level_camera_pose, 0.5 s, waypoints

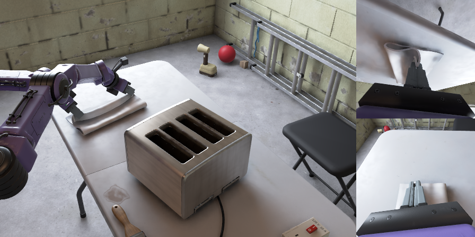R -194 843 1357, 44 71 55, 78 0 -62, 4. L -371 844 1198, 38 87 33, -66 0 75, 4. Camera 892, 0 59 81, 100 0 0
R451711589544571555578500438004 L407711549538587533434500575004

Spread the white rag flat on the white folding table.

R450715591542571557580500440045 L405715551538587532434500575040
